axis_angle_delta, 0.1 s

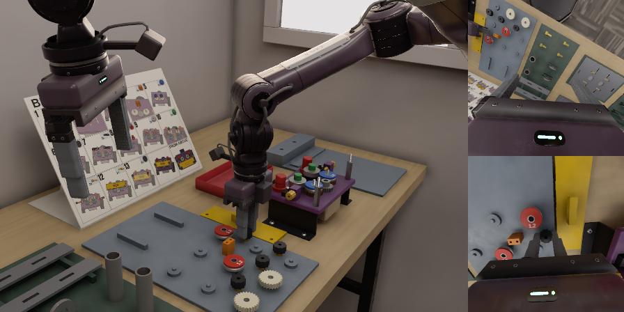R 539 -87 26, 0 0 -100, 0 -100 0, 24. L 524 287 304, -4 -14 -99, -36 92 -12, 110. Base. Camera 85 652 541, 51 -77 -38, -82 -57 3

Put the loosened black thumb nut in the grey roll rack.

right position: 0.0 0.0 -0.1; rotation: 0.75 0.51 0.41 0.1; gripper: 4.5
left position: 0.0 0.0 0.0; rotation: 0.98 -0.18 -0.01 0.1
base: 0.0 0.0 0.0
